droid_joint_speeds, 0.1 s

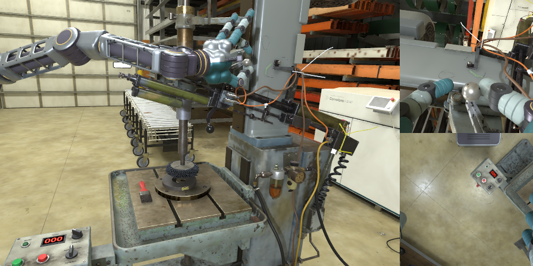R joints -22 13 8 67 -21 110 -66, 549 -143 833, 0 0 -100, 0 100 0, 202, tips 0 -119 232, 37 116 235, 0 116 235, -37 116 235. L joints 9 64 17 40 -134 74 109, 1061 612 663, 40 91 7, 13 2 -99, 42, tips 0 36 232, 37 -161 209, 0 -34 235, -37 -164 207. Torso joints 225. Camera 1340 -416 648, -40 88 -26, 91 42 3

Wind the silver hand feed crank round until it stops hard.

[0.00, 0.00, 0.00, 0.00, 0.00, 0.00, 0.00, 0.00, 0.000, 0.000, 0.000, 0.000, 0.000, 0.000, 0.000, 0.000, 0.000, 0.000, 0.000, 0.000, 0.00, -0.01, 0.00, 0.02, 0.00, 0.01, 0.00, 0.86, 0.000, 0.000, 0.000, 0.000, 0.000, 0.000, 0.000, 0.000, 0.000, 0.000, 0.000, 0.000, 0.000]
